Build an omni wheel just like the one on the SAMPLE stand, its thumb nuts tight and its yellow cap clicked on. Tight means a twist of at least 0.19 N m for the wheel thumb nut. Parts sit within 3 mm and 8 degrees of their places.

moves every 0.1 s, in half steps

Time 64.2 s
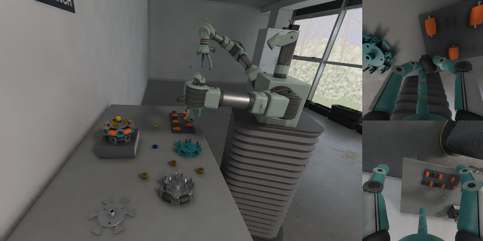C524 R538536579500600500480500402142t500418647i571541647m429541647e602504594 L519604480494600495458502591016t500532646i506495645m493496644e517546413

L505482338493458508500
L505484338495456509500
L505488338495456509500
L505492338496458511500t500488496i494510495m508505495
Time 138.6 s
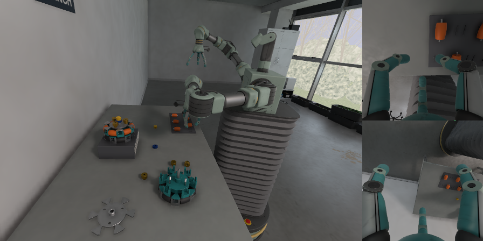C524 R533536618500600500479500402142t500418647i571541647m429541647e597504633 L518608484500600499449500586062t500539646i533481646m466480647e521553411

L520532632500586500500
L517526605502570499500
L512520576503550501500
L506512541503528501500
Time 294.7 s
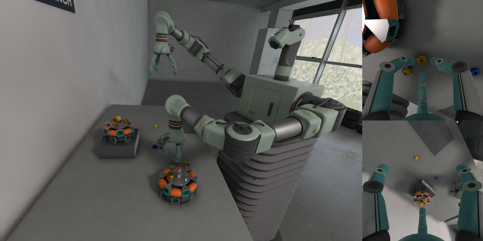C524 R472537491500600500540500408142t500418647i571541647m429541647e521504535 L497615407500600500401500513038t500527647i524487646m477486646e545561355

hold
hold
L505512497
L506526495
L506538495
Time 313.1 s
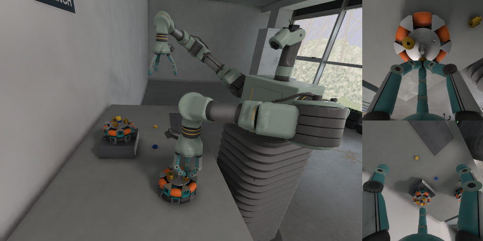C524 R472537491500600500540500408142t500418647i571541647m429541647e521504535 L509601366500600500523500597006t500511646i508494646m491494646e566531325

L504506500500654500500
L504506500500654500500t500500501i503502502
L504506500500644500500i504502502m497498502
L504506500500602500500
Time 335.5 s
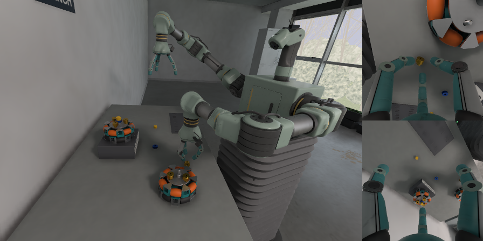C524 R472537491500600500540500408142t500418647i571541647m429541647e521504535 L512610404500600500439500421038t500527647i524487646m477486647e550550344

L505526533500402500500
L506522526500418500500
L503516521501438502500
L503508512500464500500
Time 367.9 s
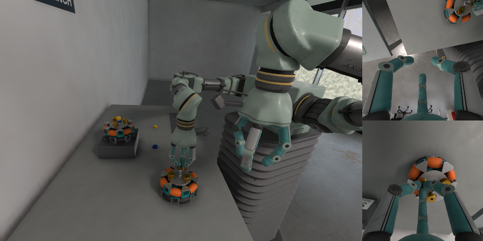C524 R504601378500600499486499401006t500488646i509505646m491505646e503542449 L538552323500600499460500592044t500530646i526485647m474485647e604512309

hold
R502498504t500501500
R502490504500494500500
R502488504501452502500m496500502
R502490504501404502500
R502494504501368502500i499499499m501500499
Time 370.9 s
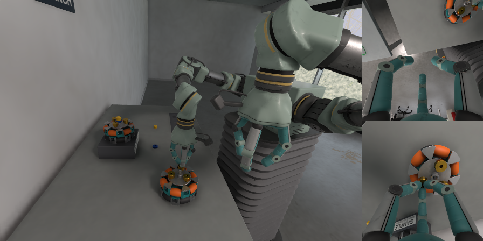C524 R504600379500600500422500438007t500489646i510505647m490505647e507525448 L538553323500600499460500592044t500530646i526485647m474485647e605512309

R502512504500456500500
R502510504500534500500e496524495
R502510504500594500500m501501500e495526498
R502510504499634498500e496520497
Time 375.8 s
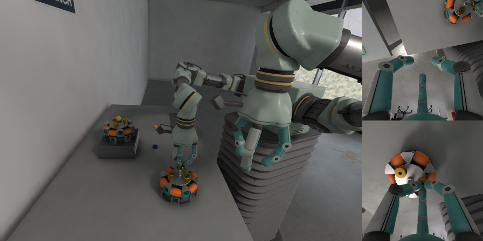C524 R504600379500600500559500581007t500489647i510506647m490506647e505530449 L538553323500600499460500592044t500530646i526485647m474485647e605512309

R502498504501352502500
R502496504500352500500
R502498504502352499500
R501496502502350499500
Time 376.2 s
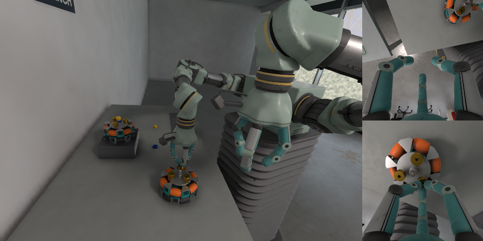C524 R504600379500600500475500597007t500489647i510506647m490506647e506528448 L538553323500600499460500592044t500530646i526485647m474485647e605512309

R502498504500350500500
R502498504500350500500
R502498504500350500500
R502496504501352502500
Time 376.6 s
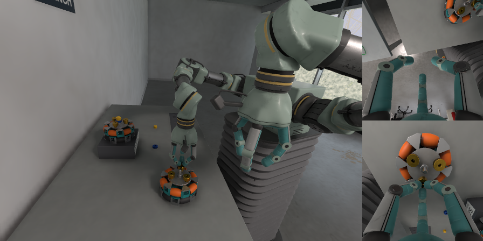C524 R504600379500600500414500551007t500489647i510506647m490506647e506526448 L538553323500600499460500592044t500530646i526485647m474485647e605512309

R502496504500352500500
R502498504502352499500
R501502502502350499500
R501504502500358500500
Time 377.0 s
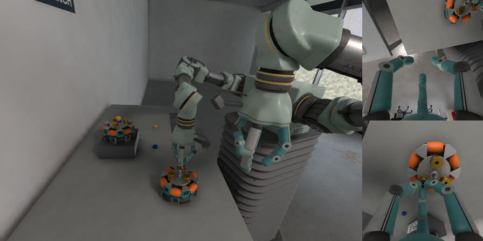C524 R504600379500600500410500456007t500489647i510506647m490506647e507525448 L538553323500600499460500592044t500530646i526485647m474485647e605512309

R502510504500400500500
R502512504500456500500
R502510504500532500500
R502508504500594500500e496522495
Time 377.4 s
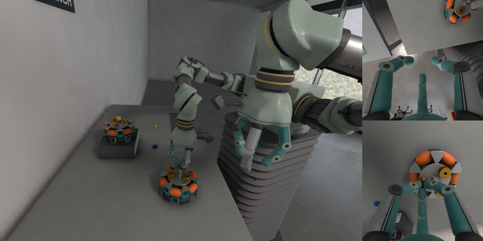C524 R504601378499600500433499426007t500489647i510505646m490505646e507526448 L538552323500600499460500592044t500530646i526485647m474485647e604512309

R502508504500634500500
R500508504500648500500
R502508504499650498500
R502508504497652499500i500502501
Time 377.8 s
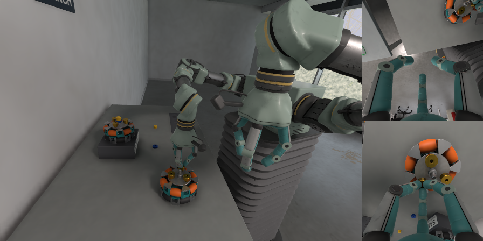C524 R504601378499600500400499497006t500488647i510504646m491506646e506527448 L538553323500600499460500592044t500530646i526485647m474485647e604512309

R502508504497652499500
R502508504500652500500i500503501
R502508504500652500500
R502508504500652500500
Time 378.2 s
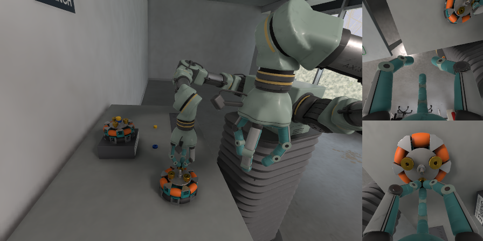C524 R504601378499600500434500576006t500488647i510504646m491506646e506529448 L538552323500600499460500592044t500530646i526485647m474485647e604512309

R502508504498652501500t500501499i500504501m499500501
R502508504497652499500
R502508504497652499500t500501500
R502508504497652499500i500504502m499499502
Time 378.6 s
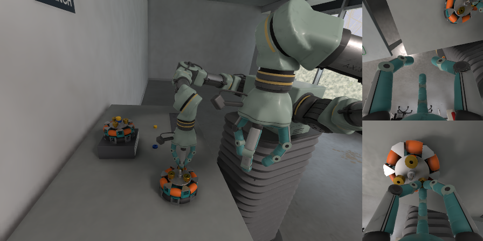C524 R504601378500600499517501599006t500489647i509505646m491506646e505531448 L538552323500600499460500592044t500530646i526485647m474485647e604512309

R502508504500652500500
R502508504500652500500i501504502e496532495
R500508504500652500500i501504501m498499501e495534498
R500508504500652500500e496532500
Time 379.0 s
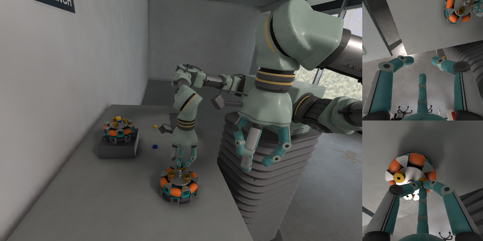C524 R505601378499600500587501549005t500489647i509505647m491506647e504534449 L538553323500600499460500592044t500530646i526485647m474485647e604512309

R500508504499652498500t500500499i501504501
R500508504500652500500
R500508504500652500500m497499501
R502508504500652500500i502503501
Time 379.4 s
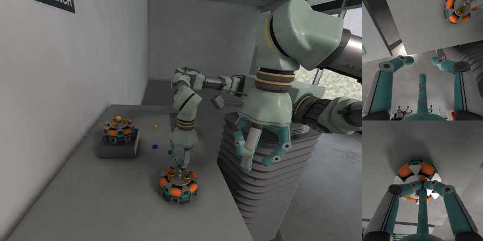C524 R504601378500600500593500464006t500489646i509506647m491506647e504537449 L538552323500600499460500592044t500530646i526485647m474485647e604512309

R502508504500652500500
R502508504498652501500m497499501
R503508505500652500500
R501508506500646500500
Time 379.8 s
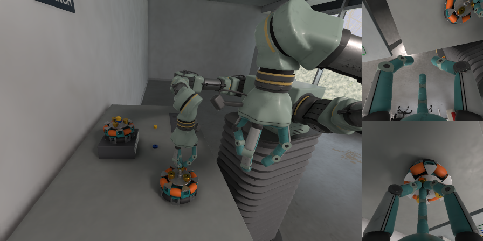C524 R504601378499600499531500405006t500489646i509506646m491505646e503541449 L538552323500600499460500592044t500530646i526485647m474485647e604512309

R501508506499604498500t500500501
R500508504500556500500i503503502m496499502
hold
R502508504m496499501
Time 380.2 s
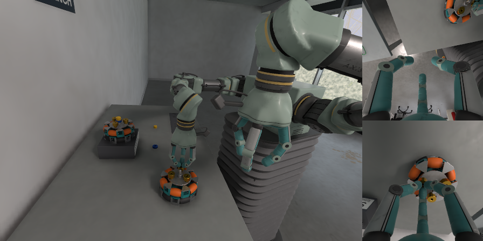C524 R504601378499600500487499401006t500490646i509506646m491506647e503543449 L538552323500600499460500592044t500530646i526485647m474485647e604512309

Ri503502502m496499501
R502506504 Lt500496500i496503500m504503500
R502498504t500499500 Li495503500m505503500
R502488504500494500500t500498500 Lt500496500
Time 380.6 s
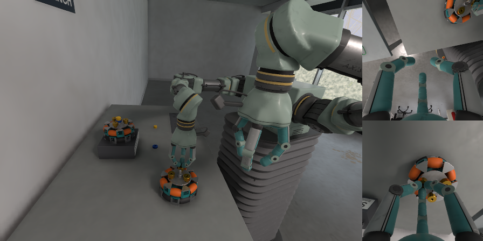C524 R504601379499600500486500401007t500489647i509507647m489505647e503543449 L538553323500600499460500592036t500527646i522487647m477487647e604512309

R502488504500452500500i504501502 Lt500496501i495503500m505503500
R502488504500406500500t500499500i503500501m500501500 Lt500496500i495503500m505503500
R502494504500368500500t500501500i499498499m502501499 Lt500495500i495503500m505503500
R502496504502356499500t500501500m503501499 Lt500494500i495503500m505503500
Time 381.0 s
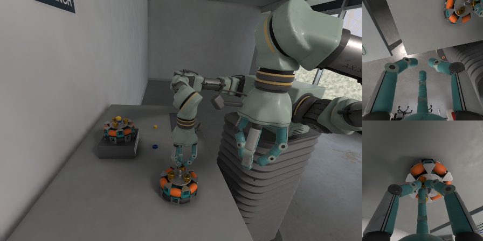C524 R504600379500600500540500408009t500488646i512507648m489505647e503540449 L538552323500600499460500592025t500522647i517490647m483490647e605512309

R502498504502352499500 Lt500495500i495503500m505503500
R502496504502352499500i498499499 Lt500495500i495503500m505503500
R502496504500350500500 Lt500495500i495503500m505503500
R502496504500350500500 Lt500495500i495503500m505503500
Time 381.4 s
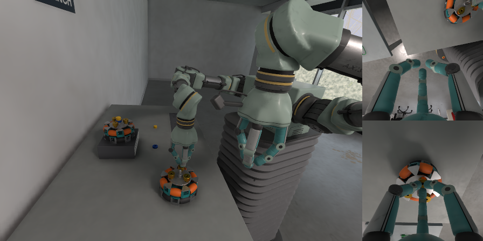C524 R504600379500600500596500473007t500489646i510506647m490506647e504535449 L538553323500600499460500592012t500515647i511493647m488493647e605512309

R502498504500350500500 Lt500495500m504503500
R501498502500352500500 Lt500499500i498502499m502501499
R502498504501352502500 Lt500494497i492505495m508505495
R502498504501352502500 Lt500497500i499500500m501500500
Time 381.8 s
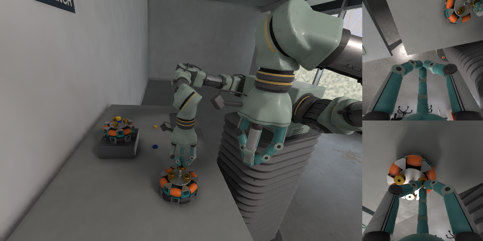C524 R504600379500600500582500557006t500489646i510506647m490506646e505532449 L538553323500600499460500592001t500510646i507497645m493496645e605512309

R502496504500350500500e503494496 Lt500496499i495503498m505503498
R502496504500350500500 Lt500493496i490505494m510505494
R502498504502350499500 Lt500500501i501499500m499499500
R502498504500352500500 Lt500501501
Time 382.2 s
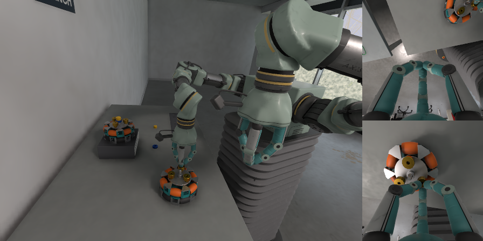C524 R504600379500600500507500600006t500489646i510506647m490506646e505530449 L538553323500600499460500592001t500509646i507496646m493496646e604512309

R501498502500352500500
R501496502500352500500
R502498504501350502500 Lm500500501
R502498504501350502500
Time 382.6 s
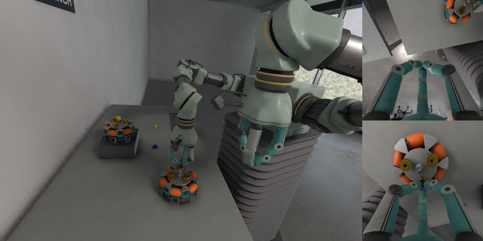C524 R504600379499600500428500569006t500489646i510506647m490506646e506528448 L538553323500600499460500592003t500510647i508495646m492495647e605512309

R502498504500350500500
R501496502502350499500
R502496504502352499500
R502498504501352502500
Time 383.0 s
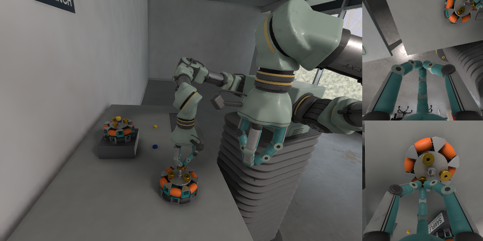C524 R504600379500600500401500488006t500489646i510506647m490506646e507526448 L538553323500600499460500592003t500510647i508495646m492495647e605512309

R502502504500352500500
R502504504500358500500
R502510504502400499500
R501512502500454500500
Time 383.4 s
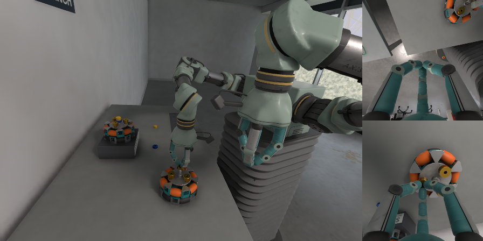C524 R504601379500600500435500424006t500489646i510506647m490506646e507526448 L538552323500600499460500592003t500510647i508495646m492495647e605512309

R501510502500532500500
R502508504500594500500
R502506504500634500500i501501501
R502506504500648500500i501502501e496522500
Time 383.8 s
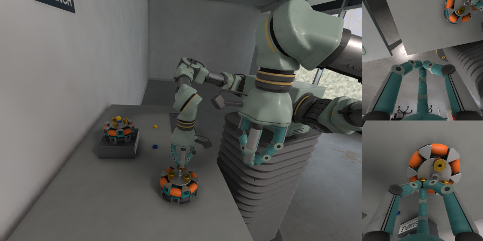C524 R504601378499600500406499465005t500489646i509504646m491506646e507526448 L538552323500600499460500592003t500510647i508495646m492495647e604512309

R502506504499652498500
R502506504497652499500i501503501m499499501
R502506504497652499500i501504501
R502506504500652500500m498499501
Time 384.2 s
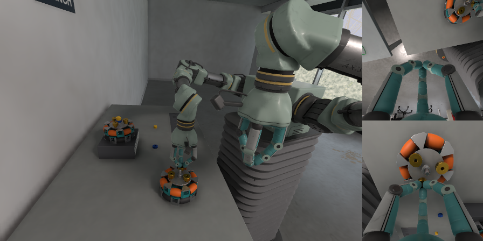C524 R504602379499600500408500540005t500489647i509504646m491506646e506529448 L538553323500600499460500592003t500510647i508495646m492495647e604512309

R502506504500652500500i501504502m498499502
R502506504500652500500
R502506504498652501500m497499502
R502508504498652501500i502503502
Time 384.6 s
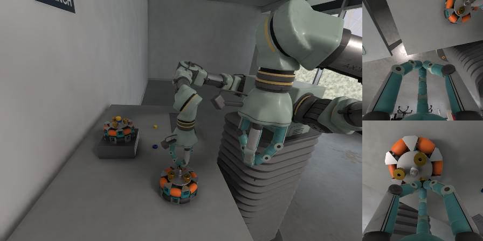C524 R504601379499600500484500599005t500488647i509505646m492506646e505530448 L538552323500600499460500592003t500510647i508495646m492495647e604512309

R502508504498652501500
R500508504497652499500i502504502
R500508504497652499500m496499502
R500508504499652498500i503504502
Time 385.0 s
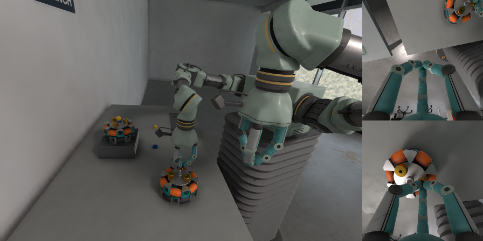C524 R505601379500600499566501575005t500489647i509505646m491506647e505532449 L538552323500600499460500592003t500510647i508495646m492495647e604512309

R500508504500652500500e496532495
R500508504500652500500
R500508504500652500500m496499501
R500508504500652500500i504504501m495499501
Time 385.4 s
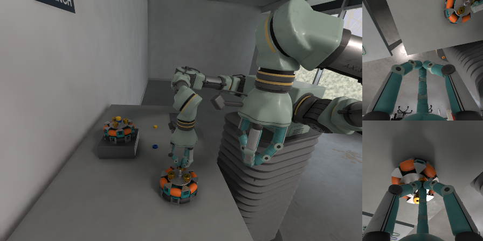C524 R505601379500600500600500496005t500489647i508506646m491506647e504536449 L538553323500600499460500592003t500510647i508495646m492495647e604512309

R500508504500652500500
R500506504500652500500i505504502
R502506504500652500500
R500506504500652500500i504502502m495499502
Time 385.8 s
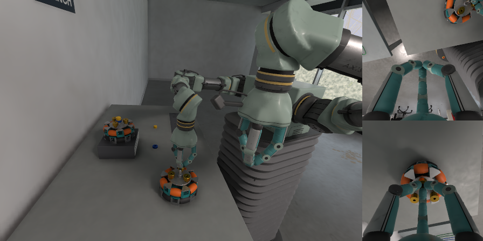C524 R505602379500600500569500427007t500489647i509507646m491506646e503539449 L538553323500600499460500592003t500510647i508495646m492495647e604512309

R500506504498652501500
R500506504498644501500i504502503
R500506504500604500500
R500506504500556500500
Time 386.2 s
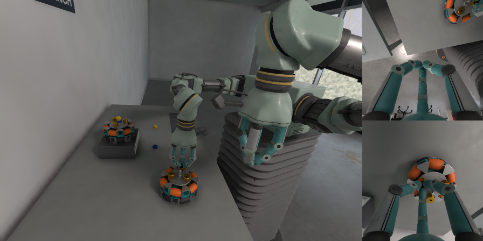C524 R505602379499600500490500400007t500489647i511504647m490506647e503543449 L538552323500600499460500592003t500510647i508495646m492495647e604512309

Rm496499502
R499508503500506500500i502505502
Ri502506502
hold
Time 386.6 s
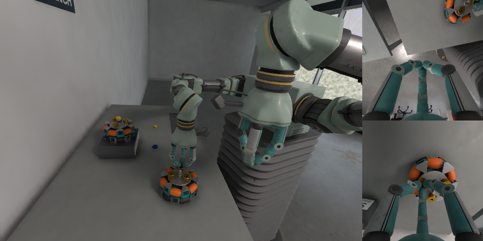C524 R505601379500600499486499401007t500489647i511504647m490505647e503544449 L538552323500600499460500592003t500510647i508495646m492495647e604512309

R500506504i501507502
R500498504
R499488503500494500500i500508502m497499502
R499488503500454500500
R501490502500406500500i500502500m499500500
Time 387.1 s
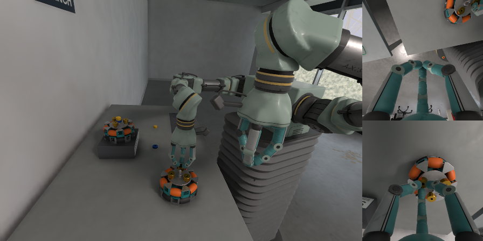C524 R504601379500600500493500400011t500489647i511511648m487505649e503543449 L537553322500600499460500592003t500510647i508495646m492495647e604512309

R504494503503370501500i499496499m503501499
R504494505501356502500i499495498m503501498
R502496504501354502500
R502496504500354500500i499498499
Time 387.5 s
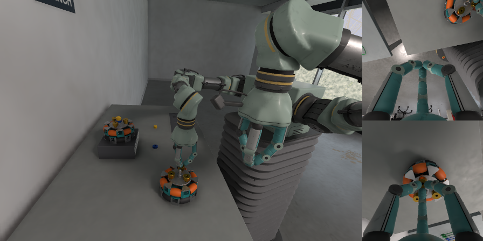C524 R505600379499600500567500426007t500489647i510507647m490505647e503538449 L538552323500600499460500592003t500510647i508495646m492495647e605512309

R499498503502354499500e506486493
R502498504502354499500
R502498504500352500500
R502498504500352500500
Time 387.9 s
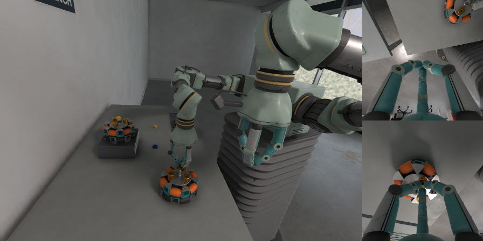C524 R504600379500600500600500503007t500489647i510506646m490505647e504535449 L538553323500600499460500592003t500510647i508495646m492495647e604512309

R502496504500352500500
R502496504501354502500
R502498504501354502500
R501498502501354502500
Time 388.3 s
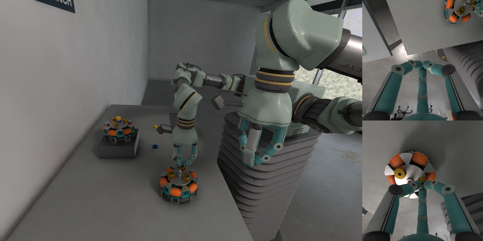C524 R504600379499600500562500579007t500489647i510506646m490505647e505531449 L538553323500600499460500592003t500510647i508495646m492495647e605512309

R501496502500352500500
R501498502502352499500
R502498504502352499500
R502498504502354499500
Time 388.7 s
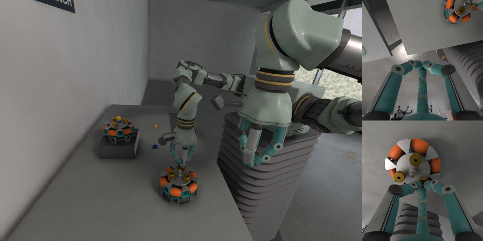C524 R504600379500600500490500599007t500489647i510506646m490505647e506529448 L538553323500600499460500592003t500510647i508495646m492495647e605512309

R502496504500354500500
R502496504500352500500
R502498504500352500500
R502498504500352500500
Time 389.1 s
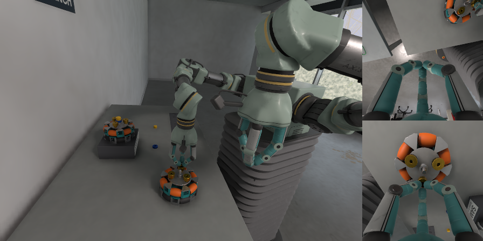C524 R504600379499600500412500547007t500489647i510506646m490505647e506527448 L538553323500600499460500592003t500510647i508495646m492495647e605512309

R502498504500354500500
R502498504500354500500
R501500502502354499500
R501504502502360499500
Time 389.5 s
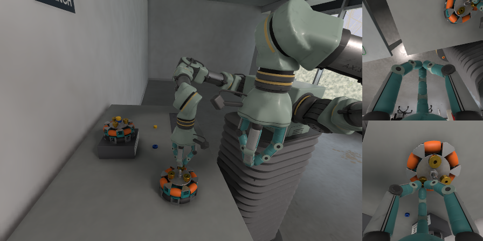C524 R504600379500600500407500463007t500489647i510506646m490505647e507526448 L538553323500600499460500592003t500510647i508495646m492495647e605512309

R501508502501400502500
R502512504500456500500
R503510505500532500500e495522498
R502506504500594500500e496522500
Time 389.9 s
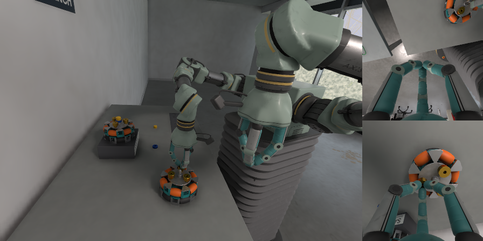C524 R504602378500600500427500431007t500489647i510506646m490506646e507526448 L538552323500600499460500592003t500510647i508495646m492495647e604512309

R500506504500634500500
R502506504500648500500i500501501
R502506504497652499500
R504506505497652499500i501502501
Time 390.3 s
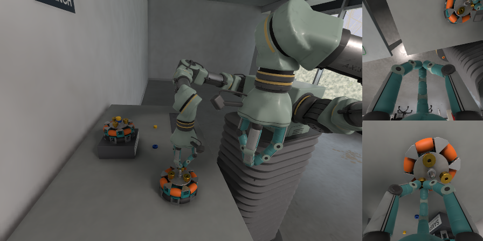C524 R504602378499600500400499505006t500488647i509504646m492508646e506528448 L538553323500600499460500592003t500510647i508495646m492495647e604512309

R503506505497652499500m497496501
R503506505499652498500i501504502m496496502
R503506505499652498500t500501500
R503506505500652500500i501505502m495497502
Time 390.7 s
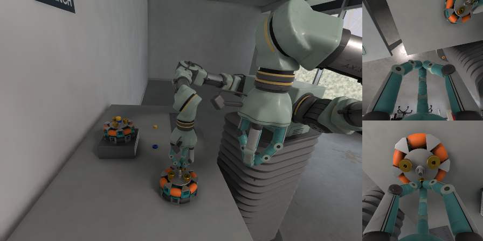C524 R504602378499600499440500580005t500488647i509503646m493506646e505530448 L538553323500600499460500592003t500510647i508495646m492495647e604512309

R503506505500652500500t500502500i501506502
R504506505499652498500t500501499m494497502
R504506503499652498500i501506502
R504508503499652498500t500501499i501506502
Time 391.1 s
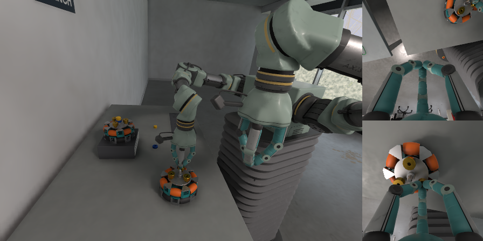C524 R504602378499600500525501597004t500489646i510503646m491504646e505532449 L538553323500600499460500592003t500510647i508495646m492495647e604512309

R504508505499652498500i501507502m494499502
R504508505500652500500i501507502m494500502e496532495
R504508505499652498500t500499500
R505508502499652498500i501508502m494501502
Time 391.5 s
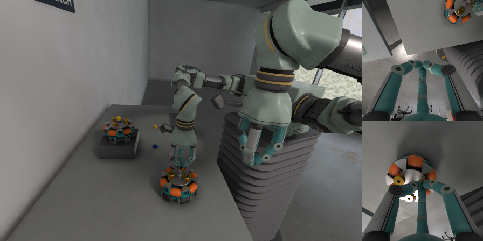C524 R504602379499600500591501542004t500489646i510503646m491504646e504535449 L538552323500600499460501592003t500510647i508495646m492495647e604512309

R505508502497652499500i501509502
R505508502500652500500
R503506501500652500500i502508503m494502503
R503506501500652500500
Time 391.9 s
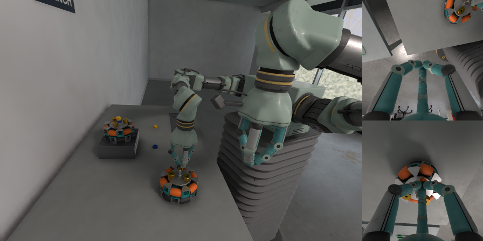C524 R504602379500600500590500456005t500489646i508506646m491504646e503538449 L538552323500600499460500592003t500510647i508495646m492495647e605512309

R501506502498652501500i503507503
R501508502498652501500i503507503
R501508502498652501500m494502503
R501508502497644499500i504506503m493501503
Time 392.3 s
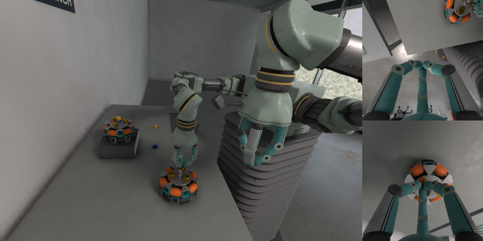C524 R505602379499600500523500403006t500489646i508506646m491506646e503542449 L538552323500600499460500592003t500510647i508495646m492495647e604512309

R499508503500604500500
R499508503500556500500
Ri505506503
hold
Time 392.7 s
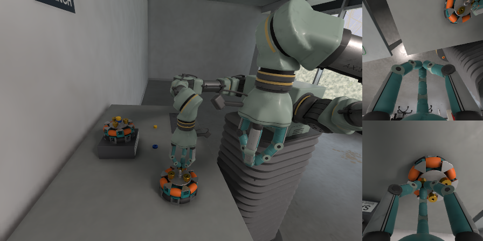C524 R505602378499600500479500402006t500489646i509506646m491507647e503545449 L538552323500600499460500592003t500510647i508495646m492495647e604512309

Ri505506503
R498506505500500500500t500496500i509508502m488502502 L499500507503496501500
R497494504500490500500t500487501i519513502m479507502 L492520521509480509500
R496478500500474500500t500487500i521514501m476508501 L484542541519462517500
